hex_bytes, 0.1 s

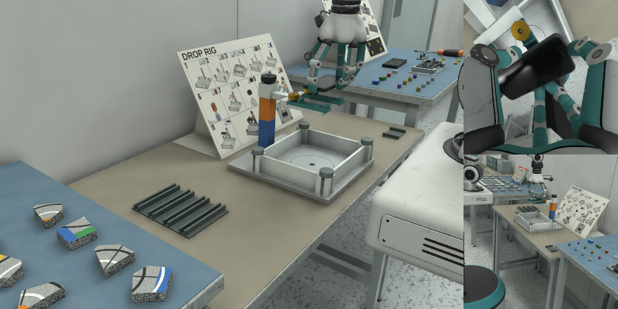R 238 242 918, -2 100 2, 82 2 -57, 43, tips 0 -55 147, 63 -17 147, 7 14 147, -12 13 148, -73 -23 147. Base. Camera 471, 0 42 91, 100 0 0

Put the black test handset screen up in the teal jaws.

7C67FE822800800800D2A800800800800800800800800800800800800800800800800800800
